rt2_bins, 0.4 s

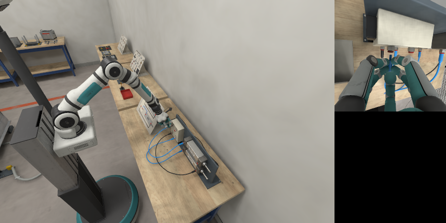R 672 7 176, 32 -31 -90, -74 -68 -3, 15, tips 0 -16 146, 17 -7 147, 5 8 142, 12 -17 93, -10 -4 142. Base. Camera 292 -776 1090, 33 68 -65, 90 -43 1

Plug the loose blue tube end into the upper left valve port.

0 135 128 128 128 128 128 236 128 128 128 128 128 128 128 128 128 128 128 128 128 128 128 128 128 128
